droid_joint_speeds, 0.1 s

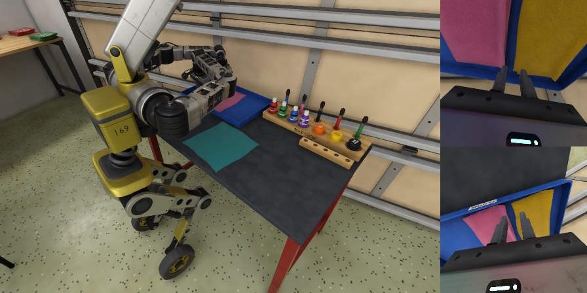R joints 87 -15 -85 64 80 -81 74, 436 194 91, 12 22 -97, -9 97 20, 26. L joints 89 25 -96 51 -96 72 -147, 648 234 52, 26 5 -97, -9 100 3, 26. Torso joints 255. Base. Camera -175 -723 648, 47 59 -66, 77 -64 -3

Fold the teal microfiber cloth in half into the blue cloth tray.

[0.01, -0.01, 0.01, -0.02, 0.00, -0.01, 0.00, 0.76, 0.01, 0.02, 0.00, 0.04, 0.00, 0.01, 0.02, 0.76, 0.000, 0.000, 0.000, 0.00]
